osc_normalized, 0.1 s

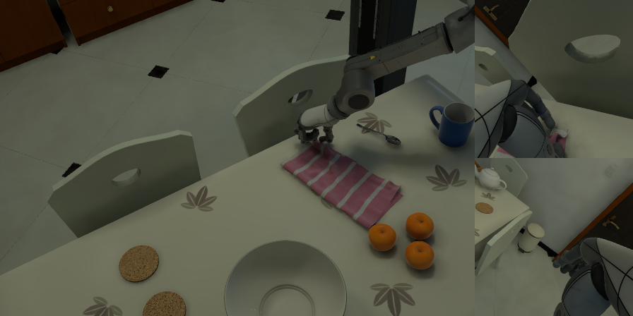R 553 104 401, 0 0 -100, 100 0 0, 104, tips 9 -10 133, 25 112 135, 7 113 135, -11 113 131. L 461 459 11, 1 0 -100, -78 62 -1, 12, tips 16 -31 122, 18 -71 123, 7 -47 80, -11 -43 71. Camera 956 1273 1057, -20 -63 -75, -89 45 -13

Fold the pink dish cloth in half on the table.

[0.000, 0.000, 0.000, 0.000, 0.000, 0.000, -1.00, 0.000, 0.000, 0.000, 0.000, 0.000, 0.000, 0.000, 0.000, 0.000, 0.000, 0.000, 0.000, 0.000, 0.000, 0.056, -0.002, 0.002, 0.014, 0.76, 0.000, 0.000, 0.000, 0.000, 0.000, 0.000, 0.000, 0.000, 0.000, 0.000, 0.000, 0.000]
